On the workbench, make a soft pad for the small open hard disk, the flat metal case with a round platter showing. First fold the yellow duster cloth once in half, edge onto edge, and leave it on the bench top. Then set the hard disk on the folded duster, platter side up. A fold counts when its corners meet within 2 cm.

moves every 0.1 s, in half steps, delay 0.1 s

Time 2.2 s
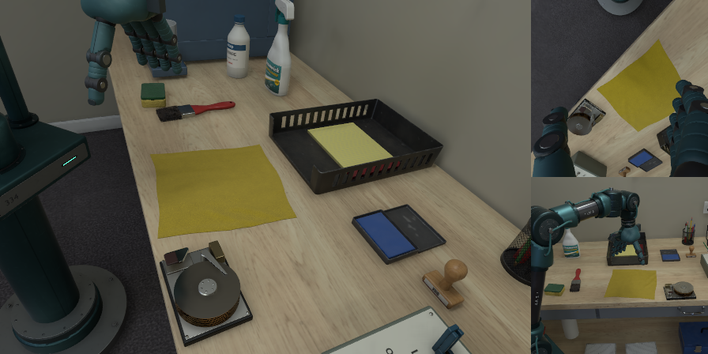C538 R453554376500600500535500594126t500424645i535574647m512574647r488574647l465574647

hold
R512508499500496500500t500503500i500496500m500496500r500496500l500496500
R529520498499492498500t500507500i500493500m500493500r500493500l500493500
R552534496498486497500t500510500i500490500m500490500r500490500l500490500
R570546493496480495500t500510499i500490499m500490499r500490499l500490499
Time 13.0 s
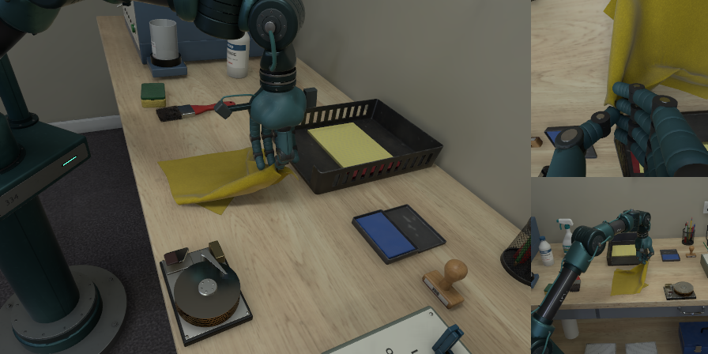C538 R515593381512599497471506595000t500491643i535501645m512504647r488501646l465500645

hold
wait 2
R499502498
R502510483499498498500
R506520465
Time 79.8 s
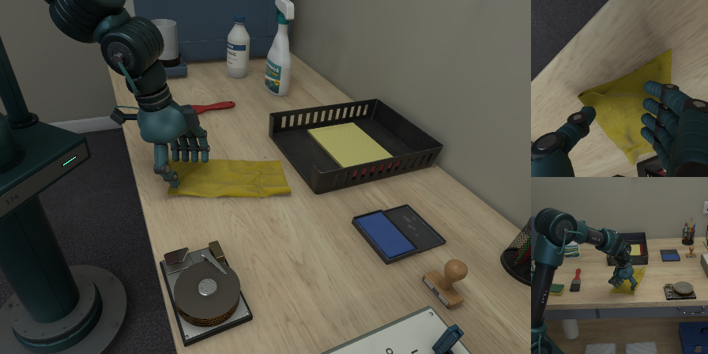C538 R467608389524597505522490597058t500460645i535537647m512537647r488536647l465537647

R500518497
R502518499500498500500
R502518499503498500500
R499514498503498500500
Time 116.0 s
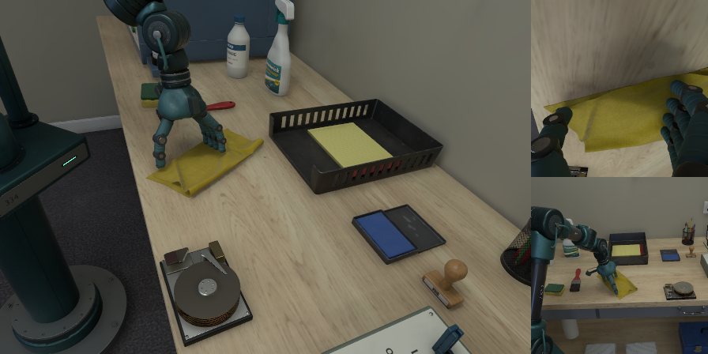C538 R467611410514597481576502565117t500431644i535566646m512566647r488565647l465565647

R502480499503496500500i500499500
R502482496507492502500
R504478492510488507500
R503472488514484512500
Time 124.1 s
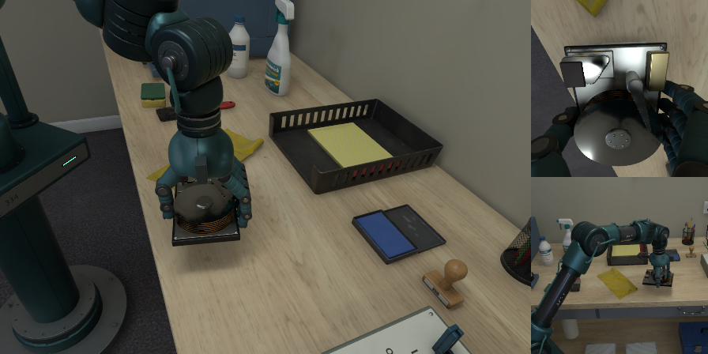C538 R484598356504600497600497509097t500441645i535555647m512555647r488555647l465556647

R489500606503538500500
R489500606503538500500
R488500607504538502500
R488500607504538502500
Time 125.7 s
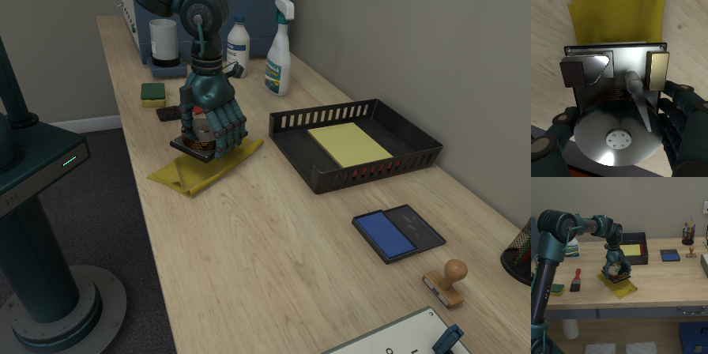C538 R478602409500600500584500445097t500441645i535555647m512555647r488555647l465556647

R500538500
R500532500
R500522500
R500516500t500528499i500488500m500488500r500487500l500488500
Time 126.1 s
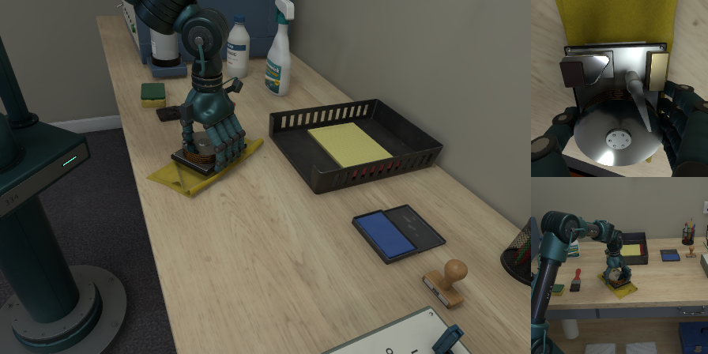C538 R478610409500600500584500445097t500441645i535555647m512555647r488555647l465556647

R500512500
hold
hold
R500496500
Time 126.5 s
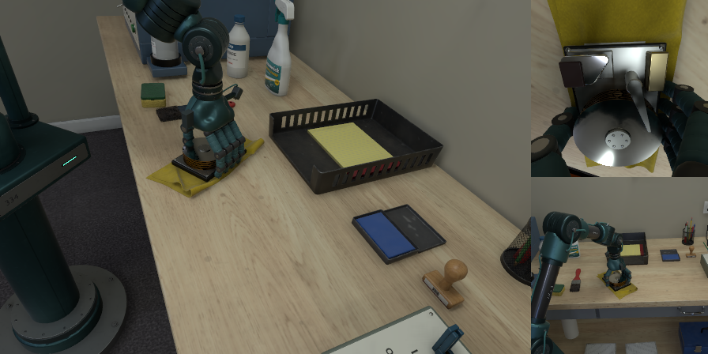C538 R478613409500600500584500445096t500440644i535554647m512554647r488554646l465555646

Ri500487500m500488500r500487500l500488500
hold
R500498500t500525501i500490501m500491501r500490501l500491501
R500496500t500509504i500502502m500502502r500502502l500499502
Rt500492503i500511502m500511502r500511502l500513502
Rt500487500i500515500m500515500r500515500l500517500
Rt500483498i500513499l500515499
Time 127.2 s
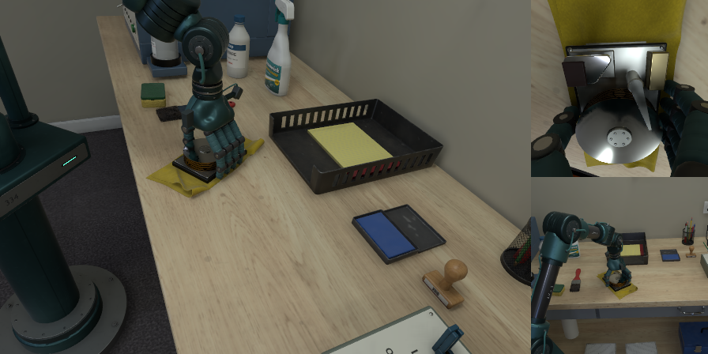C538 R478612409501600500584499445112t500435647i535564648m512564648r488565648l465566648

Rt500488497i500510498m500510498r500509498
Rt500494498m500506499
hold
Rr500502500
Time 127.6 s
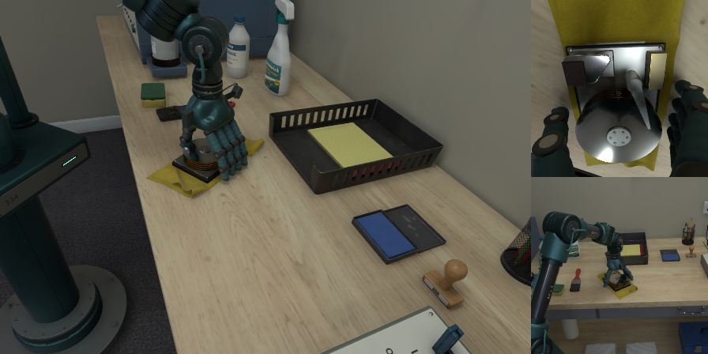C538 R478612409501600500584500445126t500425644i535573647m512574647r488574646l465574647

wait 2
R500478500
R500456500
R498438501
R497438500500498500500
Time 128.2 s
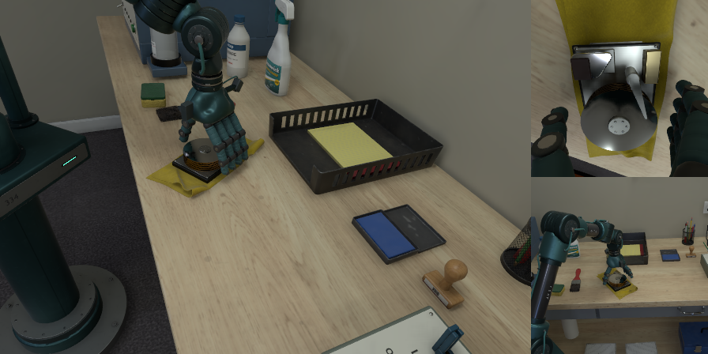C538 R478605409501600500584499445126t500425644i535574647m512574647r488574646l465574647

R493448500500490500500
R490462503500480500500
R488474504500470500500
R487482502500464500500
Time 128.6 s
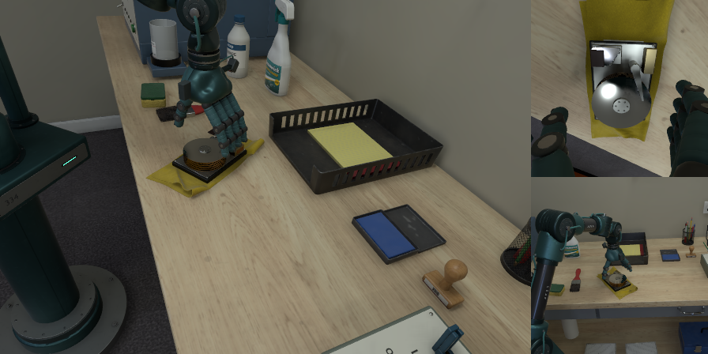C538 R476596409501600500590499456126t500425644i535574647m512574647r488574646l465574647

R485488504500460500500
R485490504498460501500
R484490505498460501500
R482488503500460500500
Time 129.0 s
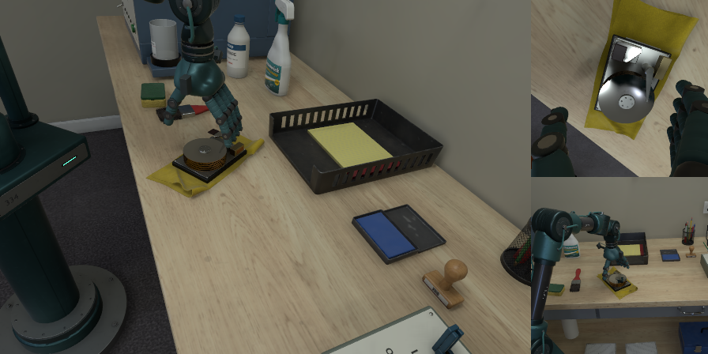C538 R473594410501600500598499482126t500425644i535574647m512574647r488574646l465574647

R482488503500460500500
R482488503501460502500
R484490505501460502500
R482490503500460500500
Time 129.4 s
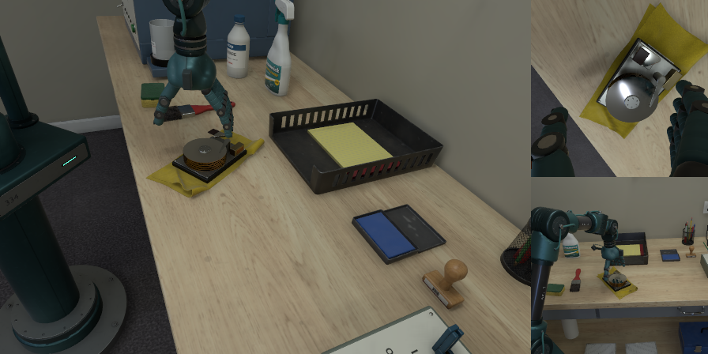C538 R469592411501600500599499511126t500425644i535574647m512574647r488574646l465574647

R482490503500460500500
R482488503498460501500
R482488503498460501500
R484488505500460500500
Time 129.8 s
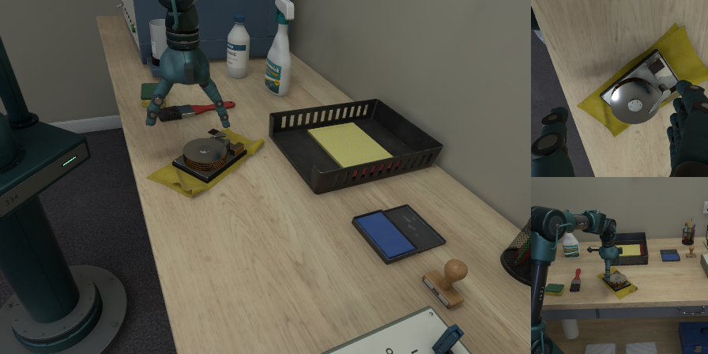C538 R466590411500600500593500538126t500425644i535574647m512574647r488574646l465574647

R485490504500462500500
R485490504500464500500
R487492502500470500500
R491494502501480502500
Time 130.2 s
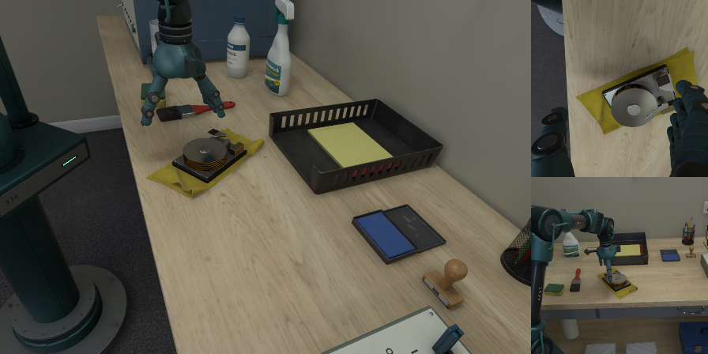C538 R463588412501600500580499560126t500425644i535574647m512574647r488574646l465574647

R496498501501490502500
R498498501500496500500
hold
R500500500
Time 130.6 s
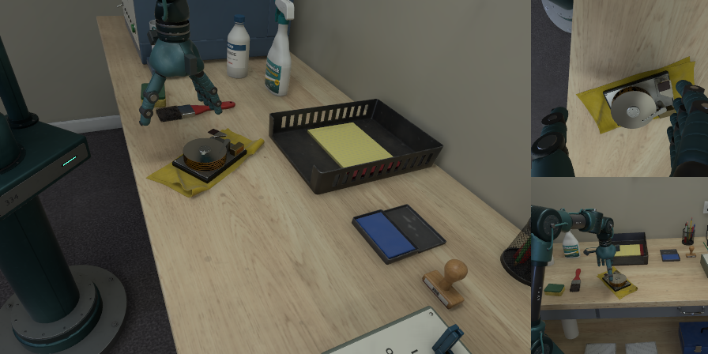C538 R462587412500600500577500564126t500425644i535574647m512574647r488574646l465574647

hold
hold
hold
hold
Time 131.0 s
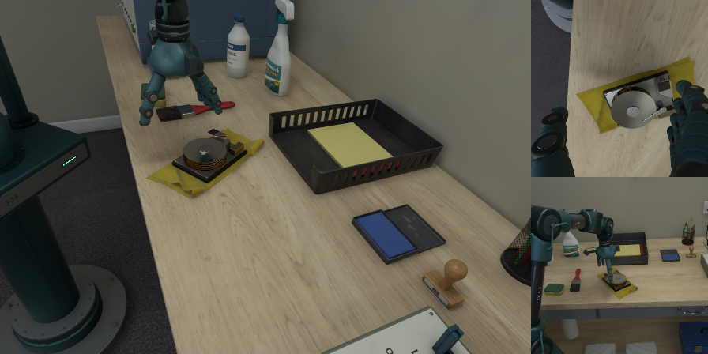C538 R462587412500600500577500563126t500425644i535574647m512574647r488574646l465574647

hold
hold
hold
hold
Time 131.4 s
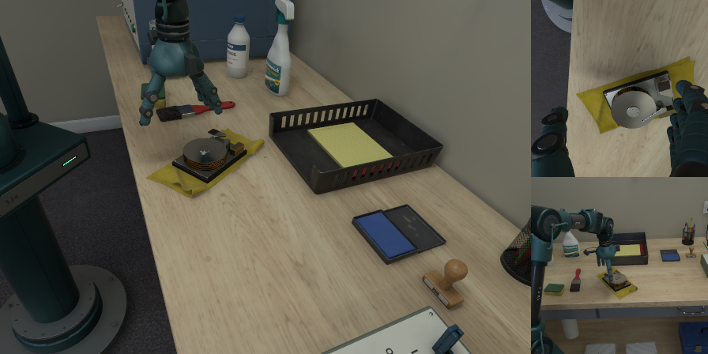C538 R462587412500600500577500563126t500425644i535574647m512574647r488574646l465574647

done
